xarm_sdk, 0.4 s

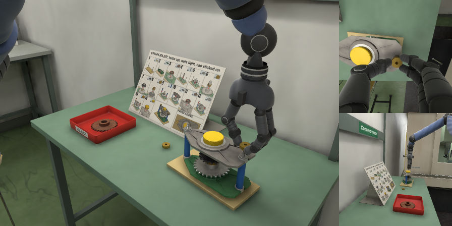R 159 -869 175, 0 0 -100, -65 -76 0, 18, tips 0 -20 176, 15 20 177, -15 20 177. Base. Camera -477 -731 562, 90 8 -44, 9 -100 0
arm.set_servo_cartesian([159.1, -869.3, 175.5, -179.9, -0.1, -40.6])
arm.set_gripper_position(100)
arm.move_thumb(0.0, -20.3, 175.5)
arm.move_index(15.2, 19.8, 177.1)
arm.move_middle(-15.2, 20.5, 177.2)
base.move(0.0, 0.0, 0.0)

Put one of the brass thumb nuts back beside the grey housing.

arm.set_servo_cartesian([159.6, -868.6, 166.4, -179.9, -0.1, -40.6])
arm.set_gripper_position(15)
arm.move_thumb(0.0, -3.9, 168.9)
arm.move_index(15.2, 6.0, 172.1)
arm.move_middle(-15.2, 6.8, 172.2)
